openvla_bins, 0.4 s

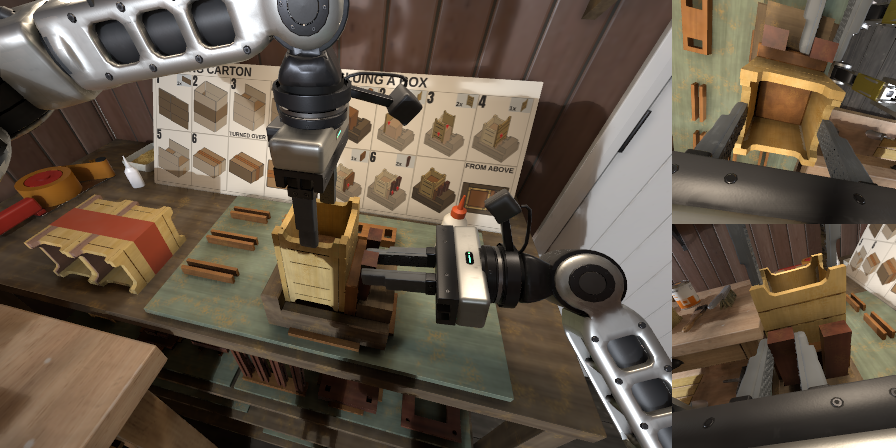R 47 53 359, -95 -2 30, 24 -65 72, 23. L -21 -12 355, 0 74 67, -24 65 -72, 73. Base. Head 14 42. Camera 430, 0 -74 -67

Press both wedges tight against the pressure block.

128 124 124 128 128 128 0 128 128 128 128 128 128 170 128 128 128 128 128
